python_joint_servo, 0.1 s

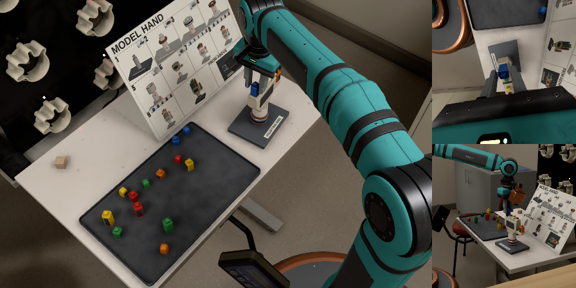R joints 45 -6 110 0 75 52, 436 -374 198, 0 0 -100, 99 -13 0, 29. Camera 155 405 1089, 26 -52 -81, -90 -44 -1
arm.servo_j([0.784, -0.100, 1.924, 0.001, 1.317, 0.912])
arm.gripper.move(0.029)

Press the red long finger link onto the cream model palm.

arm.servo_j([0.763, -0.117, 1.873, -0.001, 1.382, 0.986])
